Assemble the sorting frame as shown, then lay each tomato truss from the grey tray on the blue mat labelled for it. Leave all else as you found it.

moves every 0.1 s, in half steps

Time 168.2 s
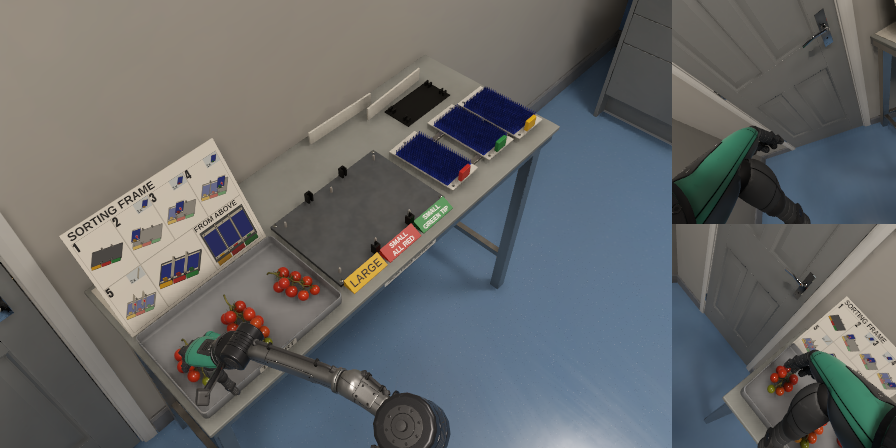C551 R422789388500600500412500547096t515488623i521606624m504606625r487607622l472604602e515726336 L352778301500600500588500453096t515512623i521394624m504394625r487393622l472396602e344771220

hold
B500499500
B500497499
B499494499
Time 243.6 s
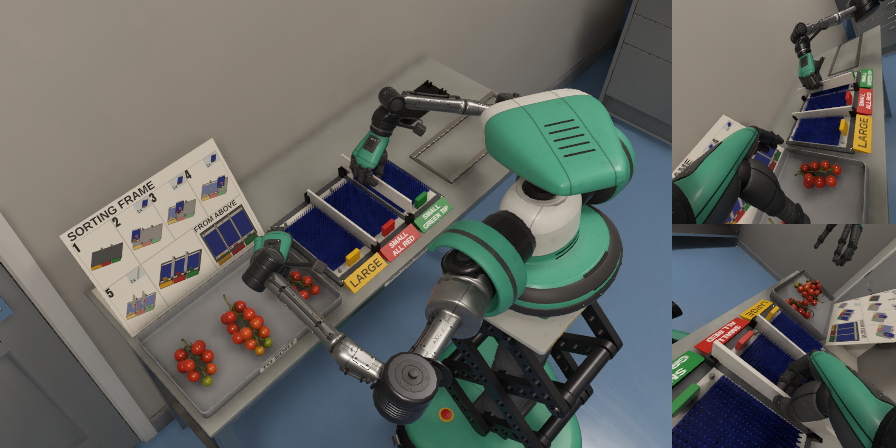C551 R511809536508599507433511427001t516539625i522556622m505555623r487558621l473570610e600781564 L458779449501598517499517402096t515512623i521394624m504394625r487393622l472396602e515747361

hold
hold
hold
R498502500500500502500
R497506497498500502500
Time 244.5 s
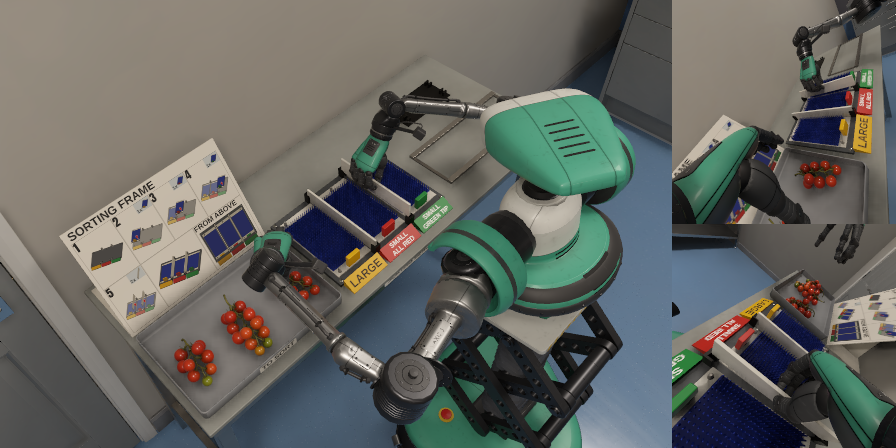C551 R510812536507600506433509427001t516539625i522556622m505555623r487558621l473570610e601783564 L458779449501598517499517402096t515512623i521394624m504394625r487393622l472396602e515747361

R500512500
R502516500
R502520500
R500522500
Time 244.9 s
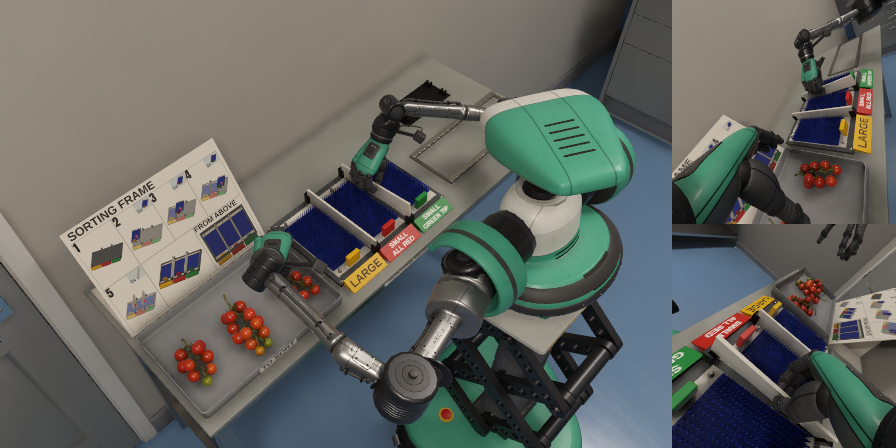C551 R510814536507600505432508427001t516539625i522555622m505555622r487558621l473570610e601784563 L459779449500598517499517402096t515512623i521394624m504394625r487393622l472396602e515747361

R500526500
R500530500
hold
hold
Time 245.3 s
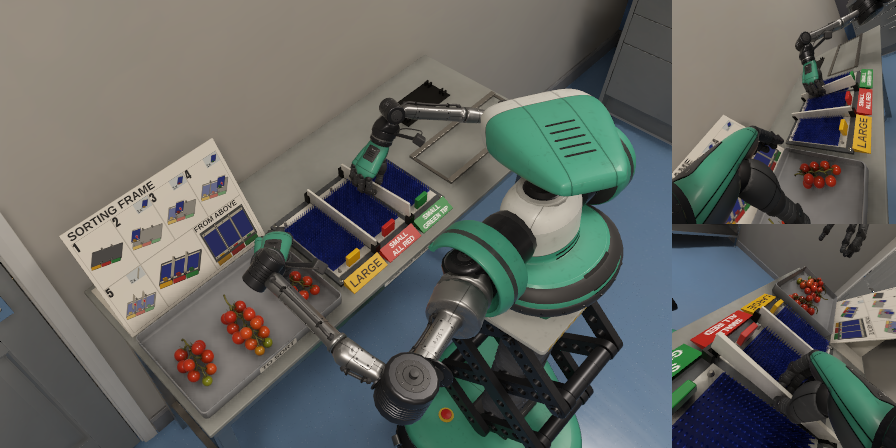C551 R510816536506600506433509427000t516539625i522555621m505554621r487558621l473570610e601785563 L459779449500598517499517402096t515512623i521394624m504394625r487393622l472396602e515747361

hold
R502508500
R502500502
R500496502502498500500
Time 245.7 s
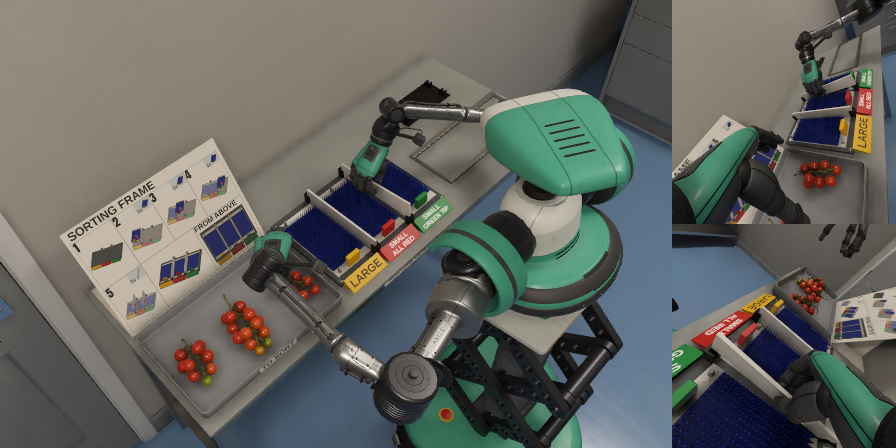C551 R510816536507600506433509427001t516539625i522555622m505554622r487558621l473570610e601785563 L459779449501598517499517402096t515512623i521394624m504394625r487393622l472396602e515748361

R500490500505498503500
R500486498509498504500
R500486498509500504500
R500492498505500503500
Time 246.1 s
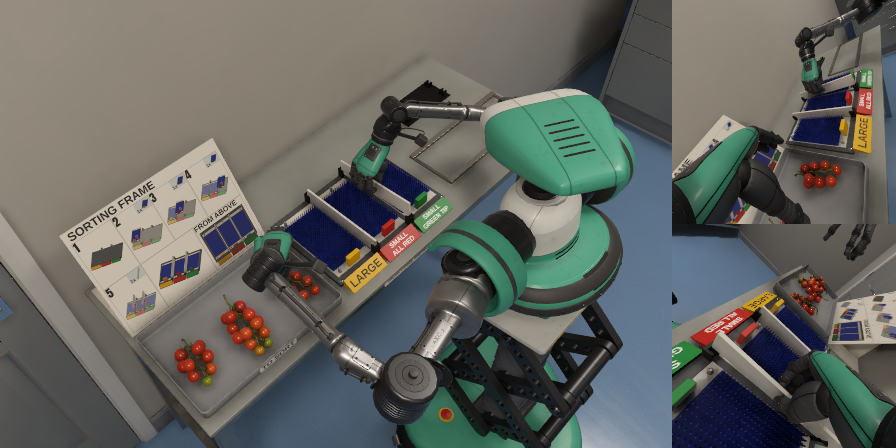C551 R510814536504599512433511427001t516539625i522555622m505554622r487558621l473570610e601784564 L458779449501598517499517402096t515512623i521394624m504394625r487393622l472396602e515748361

hold
hold
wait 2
R502502500
R502504502502498500500
